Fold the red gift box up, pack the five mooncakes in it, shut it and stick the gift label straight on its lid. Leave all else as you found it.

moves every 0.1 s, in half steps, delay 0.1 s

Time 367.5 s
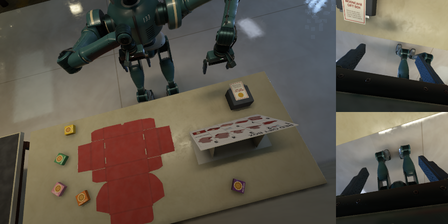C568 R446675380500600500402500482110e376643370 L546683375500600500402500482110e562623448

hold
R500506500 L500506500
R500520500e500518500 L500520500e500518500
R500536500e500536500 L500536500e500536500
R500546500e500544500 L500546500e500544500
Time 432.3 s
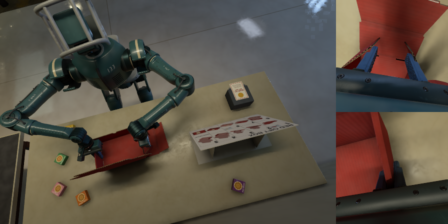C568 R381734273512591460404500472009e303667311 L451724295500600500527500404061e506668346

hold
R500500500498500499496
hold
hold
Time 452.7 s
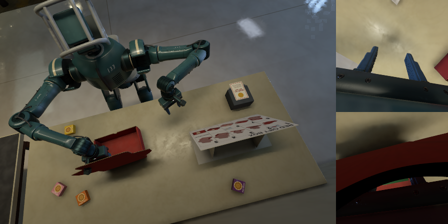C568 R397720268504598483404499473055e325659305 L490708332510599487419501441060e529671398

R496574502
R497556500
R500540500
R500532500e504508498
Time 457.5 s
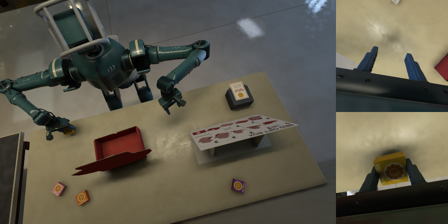C568 R322732317500600499403500475055e263679364 L490708332510599487419501441060e529671398

R535394492500500500500
R574418484e528450410
R607456481e549432381
R624482476e571428372
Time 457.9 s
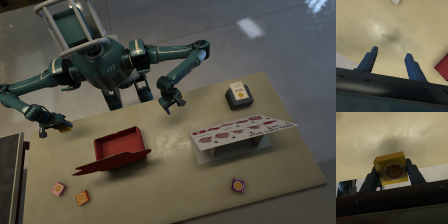C568 R334716315500600498403499475055e266673353 L490708332510599487419501441060e529671398

R630498475e590438377
R630504475500498497500e600448390
R628504474e610462403
R628502474e616470416
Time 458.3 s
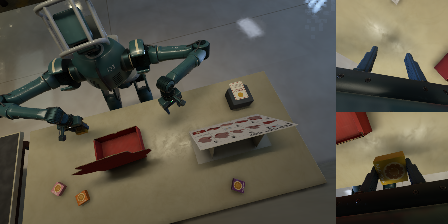C568 R362715310499600499403499474055e285659326 L490708332510599487419501441060e529671398

R631500474e624474427
R634504473500498500500e630484440
R639508473e637492450
R635506469e633500465
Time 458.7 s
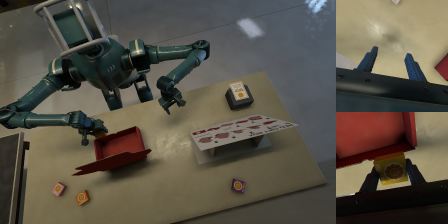C568 R391715304499600499404499473055e313653310 L490708332510599487419501441060e529671398

R630504465e625506477
R623504470498498496500e618510489
R613504477e608510499
R568504488
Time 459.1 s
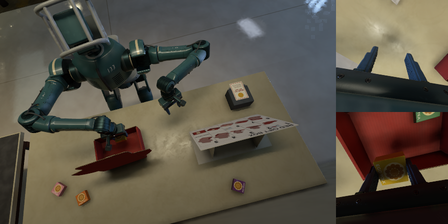C568 R418716298499600499404499473055e341654305 L490708332510599487419501441060e529671398

R524502496
hold
R500500497500500500500
R500502500
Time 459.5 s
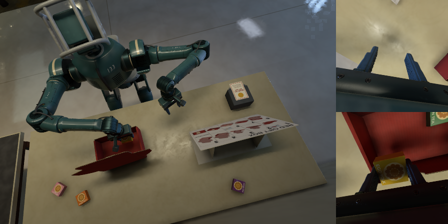C568 R424716297500600498404500473055e349655305 L490708332510599487419501441060e529671398

hold
R500500500
R502516501
R501548506500498500500
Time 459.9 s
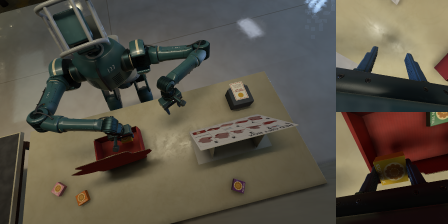C568 R424717297500600498404500473055e349655305 L490708332510599487419501441060e529671398

R502568507500496500500
R503572505
R503560502
R502544501
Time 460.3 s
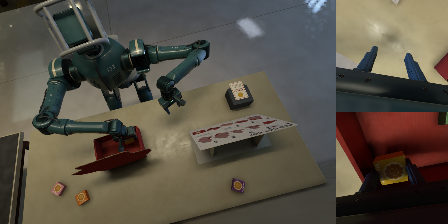C568 R425731298500600499404499471055e351662304 L490708332510599487419501441060e529671398

R500530500
R498528503
R498524503500498500500
hold
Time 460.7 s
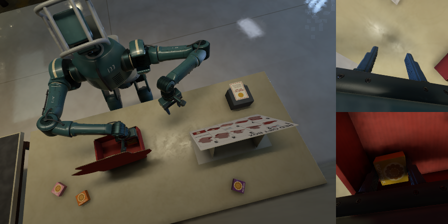C568 R425739299500600498404499471055e351666303 L490708332510599487419501441060e529671398

R500500500500500500514
R500492500500500500508
R501468498
R503434500
